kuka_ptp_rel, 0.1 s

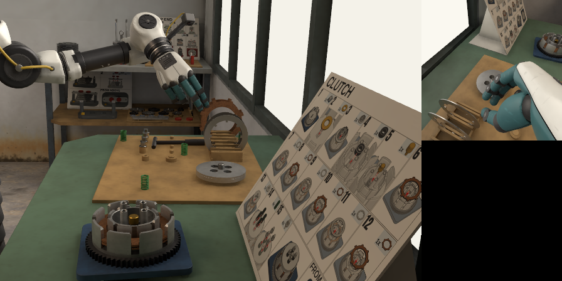R joints 28 -1 74 -48 -85 115, 569 -355 943, 51 -18 -84, -28 -96 4, 10, tips 15 34 124, 24 59 126, 6 59 126, -10 40 66, -21 40 59. Torso joints 406. Base. Camera 57 -1351 1175, 46 84 -28, 88 -47 4

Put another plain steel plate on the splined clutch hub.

PTP_REL {A1 0.64, A2 -0.68, A3 -1.63, A4 -1.20, A5 -0.24, A6 3.53}
GRIP(9.3)
